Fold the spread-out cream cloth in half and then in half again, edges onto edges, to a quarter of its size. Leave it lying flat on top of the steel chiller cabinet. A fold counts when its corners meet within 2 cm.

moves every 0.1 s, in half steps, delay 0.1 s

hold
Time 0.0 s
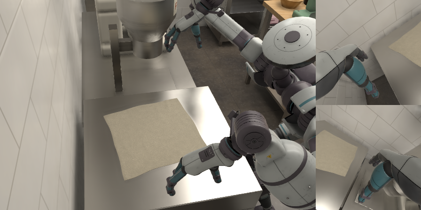C542 R535671537500600500402500483119t521486652i530630654m506630655e568669644 L531686369499600500598501518119t522514652i530370654m506370654e640705346

L500502500
R500502500
Re501496503 Le504494500
hold
Re506488507 L500500500e512486499
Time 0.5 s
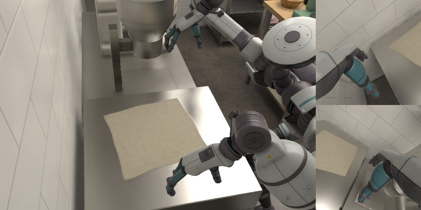C542 R535671537500600500402500483119t521486652i530630654m506630655e569668644 L531686369499600500598501518119t522514652i530370654m506370654e641704346

Re506488507 Le516484498
Re507484508 L500500500e519478497
Re505486509 Le519480497
Re507482510 Le519478497
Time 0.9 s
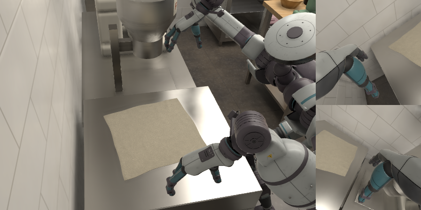C542 R535671537500600500402500483119t521486652i530630654m506630655e570665645 L531687369499600500598501518119t522514652i530370654m506370654e644701345

Re508480510 Le521474498
R500504500e507482510 Le521476498
Re508478510 Le522472499
Re508478510 L500502500e522470499
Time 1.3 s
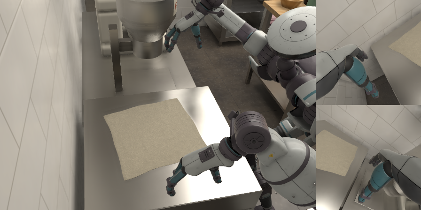C542 R535671537500600500402500483119t521486652i530630654m506630655e571661647 L531686369499600500598501518119t522514652i530370654m506370654e648695345

Re507480510 L500504500e521474498
Re507480510 Le521472498
Re507478510 Le521470498
Re508478510 Le521468498
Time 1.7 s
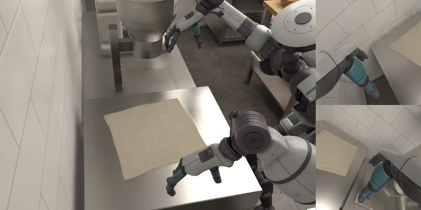C542 R535671537500600500402500483119t521486652i530630654m506630655e573656649 L531687369499600500598501518119t522514652i530370654m506370654e652689345

Re508478510 Le518470499
Re507480508 Le517472501
Re507478508 Le518472499
R500500500e507480508 Le515472500
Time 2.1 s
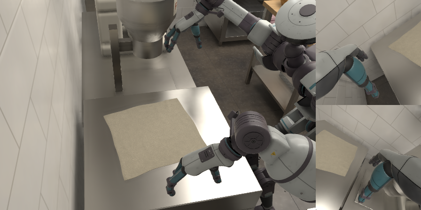C542 R535671537500600500402500483119t521486652i530630654m506630655e574652651 L531687369499600500598501518119t522514652i530370654m506370654e656683345

Re507480508 Le515472500
Re507478508 Le515470500
Re507476508 Le517468501
Re509470509 Le520462500
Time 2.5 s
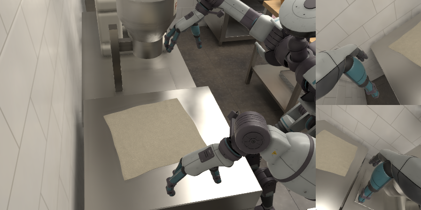C542 R535671537500600500402500483119t521486652i530630654m506630655e576647652 L531687369499600500598501518119t522514652i530370654m506370654e659677345

Re513466510 Le522456501
Re514466508 Le519456502
Re512470508 L502500501e517462501
R500500500e511474505 Le514470502
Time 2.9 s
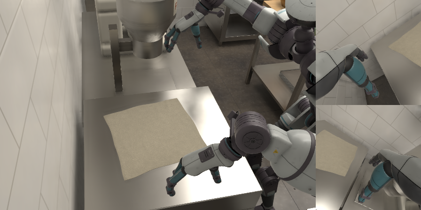C542 R535671537500600500402500483119t521486652i530630654m506630655e578640653 L531687369499600500598501518119t522514652i530370654m506370654e662669345

Re509480504 L500500500e510474502
R500496500e509480504 L498496499e508476501
Re507486503 Le506482501
R500496500e505488502 L502496501e506486501
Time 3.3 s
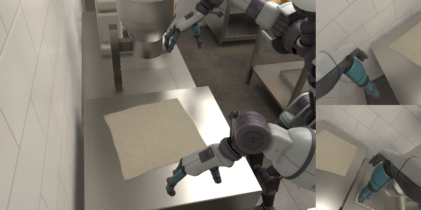C542 R535672537500600500402500483119t521486652i530630654m506630655e579636654 L531687369499600500598501518119t522514652i530370654m506370654e664664345

R500494500e504492502 L500494500e506490501
Re501496503
L500500500
hold
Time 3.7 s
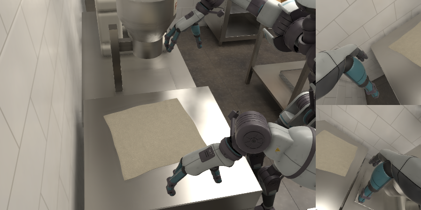C542 R535671537500600500402500483119t521486652i530630654m506630655e580635654 L531686369499600500598501518119t522514652i530370654m506370654e665663345

hold
hold
hold
Re496518500
Re486534496 Le500498500
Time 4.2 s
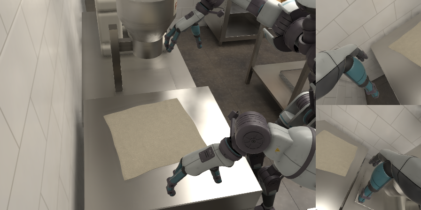C542 R535671537500600500402500483119t521486652i530630654m506630655e580636654 L531686369499600500598501518119t522514652i530370654m506370654e665663345

Re481550494
Re480552491
Re484544493
Re483542488
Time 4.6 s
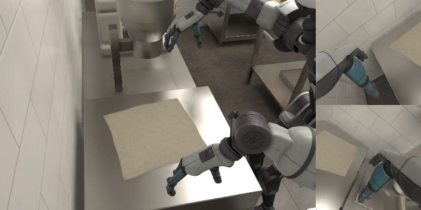C542 R535671537500600500402500483119t521486652i530630654m506630655e576645653 L531686369499600500598501518119t522514652i530370654m506370654e665663345

R501498498500500500500e482548487
Re481552485
Re482550485
R500500500e482548481
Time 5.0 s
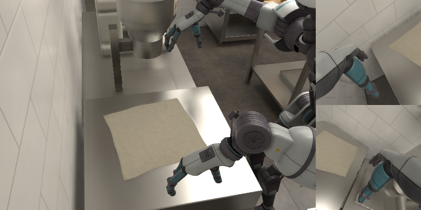C542 R535671537500600499402500483119t521486652i530630654m506630655e573655650 L531687369499600500598501518119t522514652i530370654m506370654e665662345

Re482548481
Re483550479
Re482550477
Re483550475
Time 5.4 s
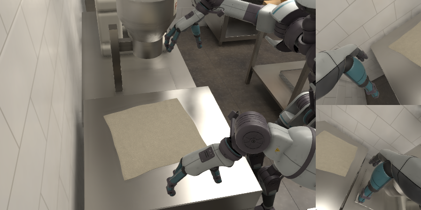C542 R535671537500600499402500483119t521486652i530630654m506630655e569665646 L531686369499600500598501518119t522514652i530370654m506370654e665662345

Re483554470
Re482554468
Re483554466
Re486542472
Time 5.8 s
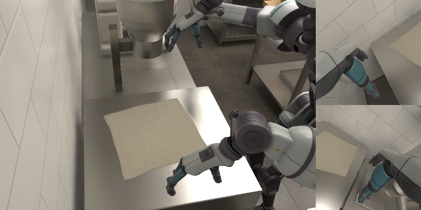C542 R535671537500600499402500483119t521486652i530630654m506630655e566676640 L531686369499600500598501518119t522514652i530370654m506370654e665663345

R498498499
hold
R500500500500500500500
hold
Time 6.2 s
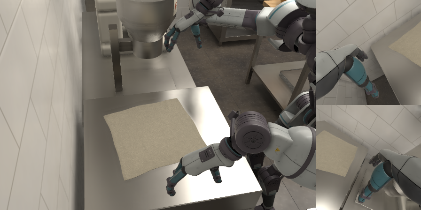C542 R535671537500600500402500483119t521486652i530630654m506630655e565679638 L531686369499600500598501518119t522514652i530370654m506370654e665662345

hold
R495510491499496502500t500502501i500498501m500497500e505490509 L496502509t500498501i500502501m500503500
R489520482500494504500t500506501i500494501m500494500e508482517 L494506519500498500500t500494501i500506501m500506500
R485532476499492508500t500509501i500491501m500491500e511480520 L491510529t500491501i500509501m500509500
R483536470498490510500t500510501i500490500m500490500e511486518 L489510530500496500500t500490501i500510500m500510500
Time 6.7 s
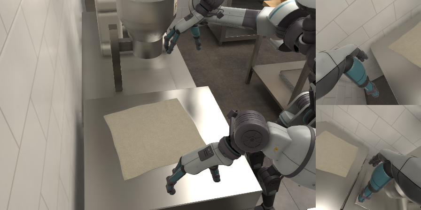C542 R533674534498600500402498480114t522491653i530624655m506626654e566676640 L530687371499600500598501519114t522509653i530375655m506374654e663663345

R483542466496488509500t500510500i500490500m500489500e508506510 L487514534t500490500i500509500m500511500
R479542464495488511500t500510500i500490500m500489500e507520503 L486510535500496500500t500490500i500510500m500511500
R477550463495488511500t500511500i500490500m500489500 L486516540t500489500i500510500m500511500
R476550461494486513500t500511500i500490500m500489500 L486514542500496500500t500489500i500511500m500511500
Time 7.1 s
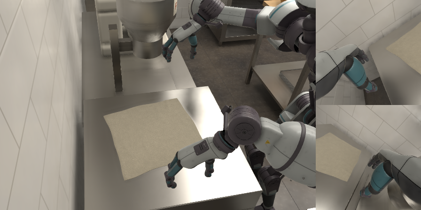C542 R529682527491600498404491472087t522504653i530611655m506612654e567679641 L528690378499600500598501521088t522496653i530389655m506388654e659664346

R474548460494486513500t500511500i500490500m500489500 L486514542500496500500t500489500i500510500m500511500
R474548460495488511500t500510500i500490500m500489500 L485516544500496500500t500490500i500510500m500511500
R472544461496490509500t500510500i500489500m500489500 L485514544t500490500i500511500m500511500
R472544461497492507500t500509500i500489500m500489500 L486518542500496500500t500491500i500511500m500511500
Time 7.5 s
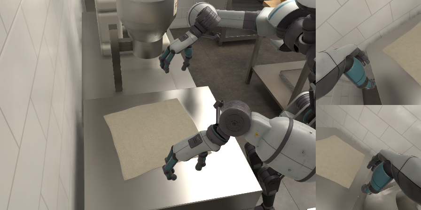C542 R523692519484599494408483464060t522517653i530598655m506598655e567685638 L525693387499600500597501524061t522483653i530402655m506402654e653666348

R472538465498494505500t500509500i500489500m500489500 L486516540t500491500i500511500m500511500
R470534469496496505500t500509500i500495500m500495500 L486516540500496500500t500491500i500505500m500505500
R467528470497498503500t500499500m500499500 L486516542t500501500m500501500
R466526474t500505499i500494499m500497499 L486520540498496499500t500495499i500506499m500503499
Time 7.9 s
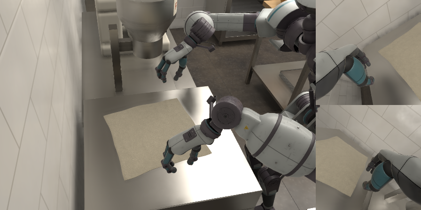C542 R517699512481598492410480461039t522528653i530587655m506587655e566690634 L522696396499600500596501526039t522472653i530413655m506413655e647669349

R462522472500502500500t500501500i500498500m500498500 L484522541500496500500t500499500i500502500m500502500
R460522471501502498500t500501500i500499500m500499500 L485524544500496500500t500499500i500501500m499500500
R459520470501502498500t500506499i500497499m500498500 L484524545500496500500t500494499i500503499m500502500
R456520471501502498500t500502500i500501500m499500500 L485524544500496500500t500499500i500499500m500500501
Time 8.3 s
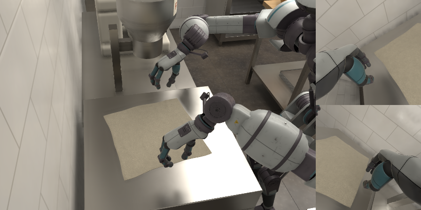C542 R509704507483598492410481461036t522529653i530585655m506585654e562692628 L519701404500600500596500529036t522471653i530415655m506414654e640672352

R455518473501504498500m500501500 L484524545500496500500t500498500i500501500m500501500e466506513
R456518476501504498500m500501500 L485526544t499501501i500498501m500499500e465508515
R458516477501504498500 L486524542500496500500
R460514477501504498500 L487524538
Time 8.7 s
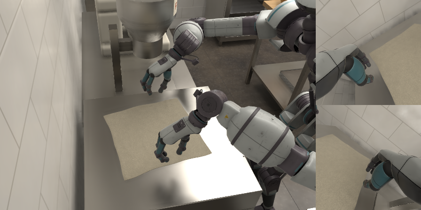C542 R500708502485599494408483463034t521531653i530585655m506586654e559694620 L516706413500600500595500531034t521469653i530416655m506415654e633674355

R464512477501504498500 L488518536500498500500
R469512482501502498500 L490518531500498500500
R475510487501502498500 L491514525500498500500
R481508489 L494512519500498500500
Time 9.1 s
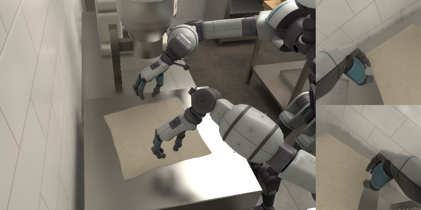C542 R492710497487599495407486465034t521531653i530585655m506585654e556694615 L514710420500600500594500533034t521469654i530415655m506415654e628677358

L497506512
R497502497500500500500
hold
hold
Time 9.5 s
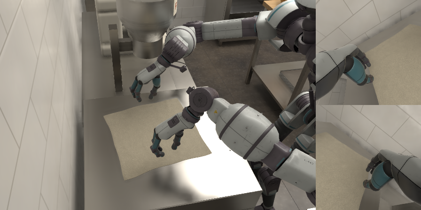C542 R490711496487599495407486466034t521531653i530585655m506585654e556694613 L513711422500600500594500534034t521469654i530415655m506415654e627677359

hold
Re505526489
Re509546480
Re512556474
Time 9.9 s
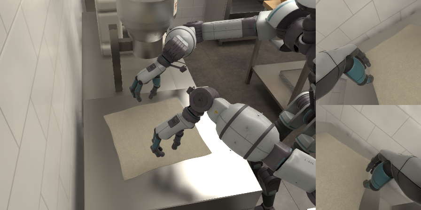C542 R491711496487599495407486466034t521531653i530585655m506585654e556699612 L513711422500600500594500534034t521469654i530415655m506415654e627677358

R499498502e512554473
Re511542476
hold
hold
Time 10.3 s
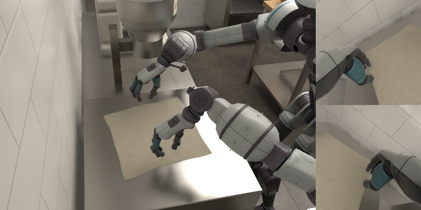C542 R491711497487599495407486466034t521531653i530585655m506585654e558706608 L513711422500600500594500534034t521469654i530415655m506415654e627677358

hold
R488516501503502493500 L498516499
R479534502506502487500 L498532499
R475546502506502483500 L496546498
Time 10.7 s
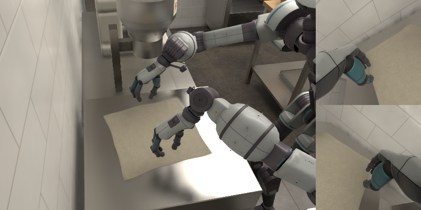C542 R489713497490599497406490466034t521531653i530585655m506585654e558706606 L513712422500600500594500534034t521469654i530415655m506415654e627679359

R476548500506500483500 L496544498
R485540500505500489500e500510485 L498540499e502508501
R496534500 L502532501500500500500
R502528501 L502526501
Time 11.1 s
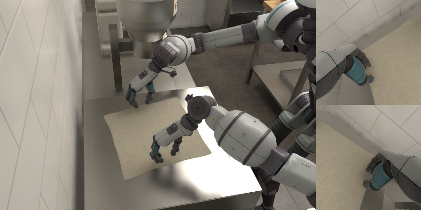C542 R486722497500600500406500466034t521531653i530585655m506585654e558708603 L512721422500600500594500534034t521469654i530415655m506415654e628681359

R501526503500500500500 L502526501
R499522502 L499522502
R498516499 L498518499
R498516499 L500516500i500499500
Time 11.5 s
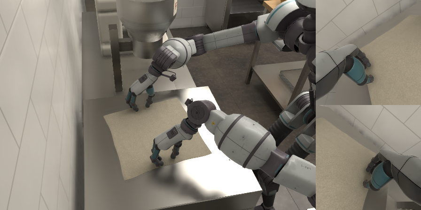C542 R486726497500600500406500466034t522531653i530585655m506585654e558709604 L513725422500600500594500534034t521469654i529416655m506415654e628682359

Rt500502500i500498500m500499500 Lt501497500i500503500m500502500
Rt500505500i500495500m500496500 Lt501494500i500506500m500505500
hold
Ri500495500m500496500 Lt500494500i500506500m500505500
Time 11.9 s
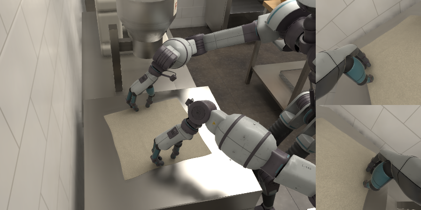C542 R487726497500600500406500466030t521532653i530583655m506583654e558709604 L513725422499600500594500534028t521467654i529418655m506418654e628682359

Rt500505500i500495500m500496500 Lt500494500i500506500m500505500
Rt500505500i500495500m500496500 Lt500493500i500506500m500505500
Rt500506500i500495500m500496501 Lt501493499i500506500m500505500
Rt500507500i500495500m500496501 Lt501491499i500506500m500505500
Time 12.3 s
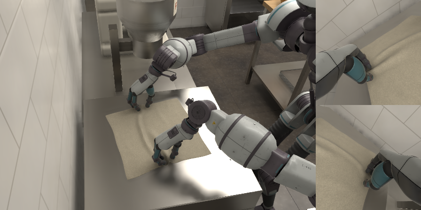C542 R487726497500600500406500466023t521533654i530577655m506578654e558709604 L513725423500600501594500534018t521463654i529426655m506424654e628682359

Rt500508499i500495500m500495500 Li500506500m500505500
Rt500509499i500494500m500495500 Lt500495500i500506500m500505500
Rt500510499i500494500m500495500 Lt500496500i500507500m500505500
Ri500494500m500495500 Lt500495500i500507499m500505500
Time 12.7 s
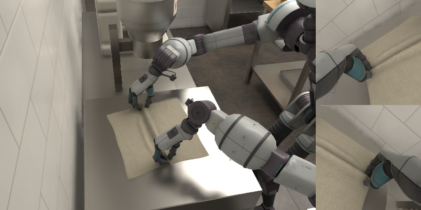C542 R487726497501600500406501466014t521536654i530570655m506572655e558709603 L513725422499600500594501534003t522455653i529432655m506430654e628683359

Rt501509499i500494500m500495500 Lt500495500i500507499m500505500
Rt501509499i500494499m500495500 Lt500499500i500504499m500505500
Rt501509499i500494499m500495500 Lm500505500
Rt500509499m500495500 Lt500493498i500509497m500502499
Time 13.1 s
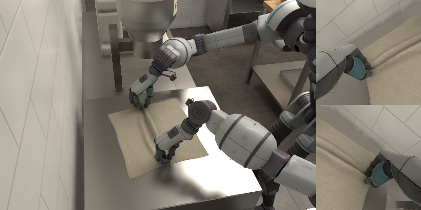C542 R487726497501600500406501466002t521541654i530563655m506566655e558709604 L513725422499600500594501534000t522453654i530434656m506436655e628683359

Rt500510499m500496500 Lt501483495i499514495m500503498
Rt500510499m500497500 Lt502474490i499520492m501505496
Rt500511499 Lt503472489i499522491m501506496
Rt501511497i500495498m500498499
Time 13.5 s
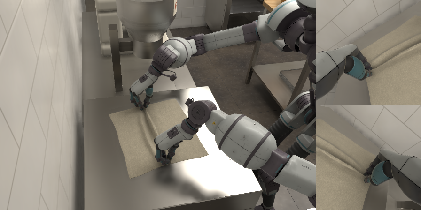C542 R487726497501600500406501466000t521544655i530562655m506561655e558709604 L513725422500600500594500534000t522452654i531435656m506438653e628683359

Rt502521493i499489496m501495497
Rt503530489i499483493m501492496
Rt503532488i499481492m501492496
hold
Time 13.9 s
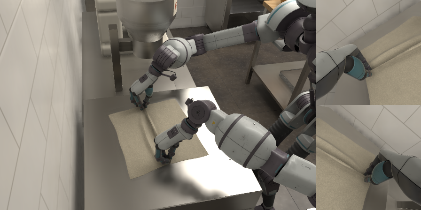C542 R487726497501600500406500466000t521546655i531562655m506560654e558709604 L513725423500600500594500534000t519452654i526435655m506438653e628683359

hold
Rt505531488
hold
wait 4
R487500494500500504500 L492498488497500503500
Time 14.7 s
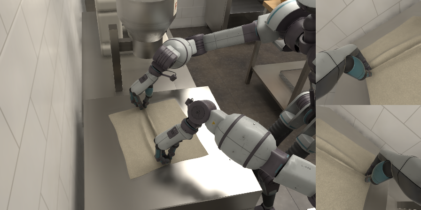C542 R487726497500600500406500466000t519546655i526562655m506560654e558709603 L513725423500600500594500534000t520452654i526435655m506438653e628683359

R479482484498500510500 L486480478497498507500
R475458473496498514500 L480456471495498511500
R476438470493498515500e488482479 L482440468493498515500
R475430467493498516500e486482474 L483430466493498516500
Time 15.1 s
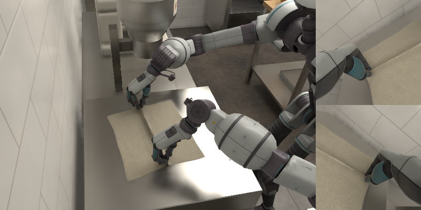C542 R482719492493600498406493466000t519546655i526562655m506560654e556706600 L509717418493600497593507535000t520452654i526435655m506438653e629680358

R472430465494498519500e484480473 L479432464494498517500
R466436463494496517500e482478472 L473436462493496516500
R462440459494496517500 L471444458493496515500e505478494
R460446453493496516500 L469446453493496515500
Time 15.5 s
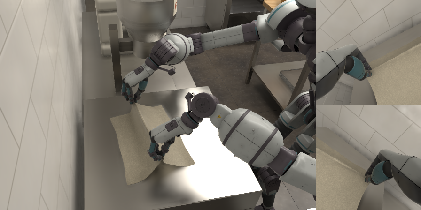C542 R475705484482598493409481464000t519546655i526562655m506560654e552702594 L503704410482598493591520536000t520452654i526435655m506438653e630676356

R458448448493498516500 L467448448493496516500
R452450441493496516500 L462452443493496516500
R445450433492496518500 L456452436492496518500
R438452428492496518500e485480436 L451454429492496518500
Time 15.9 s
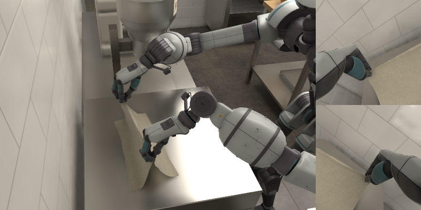C542 R465694472471595488412469463000t519546655i526562654m506559654e548696584 L495693399471595487587531537000t520452654i526435655m506438653e631674356

R439456426492496518500e483464442 L452460428493496516500
R442460430492496518500e481450454 L454462431493496516500
R445460438492496518500 L457464439493496516500
R457470450493496515500 L465470451494496513500
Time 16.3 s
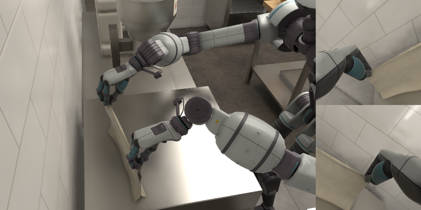C542 R452685458462591483417458462000t519546655i526562654m506559654e545688573 L485684385462591482582542538000t520452654i526435655m506438653e630673356

R465478460495496511500 L473478462496496509500e495494502
R479488479 L484488477498498505500e500492500
R493496492
hold
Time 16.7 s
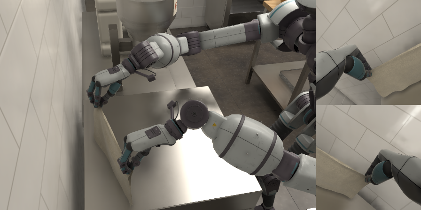C542 R447682452458589481420454462000t519546655i526562654m506559654e544685567 L481681380459589480580546539000t520452654i526435655m506438653e629672356

hold
hold
R497502501
hold
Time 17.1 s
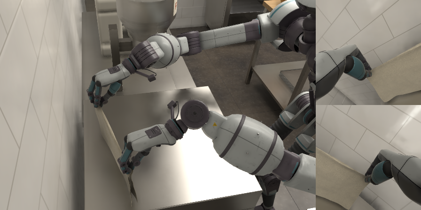C542 R447682452458588480420453462000t519546655i526562654m506559654e544686568 L481681380458589480580546538000t520452654i526435655m506438653e629672356

L501502498
R508502506 L510504502
R526508516 L527508512
R545514527 L547512523
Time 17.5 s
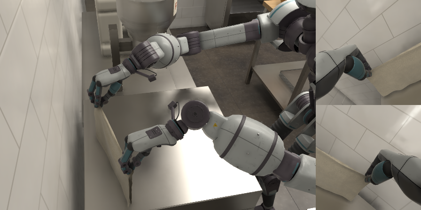C542 R449683453458588480420453462000t519546655i526562654m506559654e544687570 L483682381458589480580546538000t520452654i526435655m506438653e631672356

R559518533499500497500e509534548 L561516530
R567520537500500496500e510534551 L569520531502500496500
R573526537503500493500e513530550 L575526534503500493500
R573530537506500492500e513524550 L574532536504500491500
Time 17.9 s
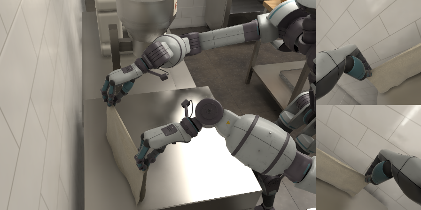C542 R463687460459589480419455462000t519546655i526562654m506559654e547693580 L496686388459589481580545539000t520452654i526435655m506438653e639673352

R573538537505500489500e514524548 L575540534502500490500
R571550537505500489500e514530546 L572552535505500489500
R569558536505500489500e519532546 L570558534506500487500
R568568535508500488500e522534543 L570570534506500487500
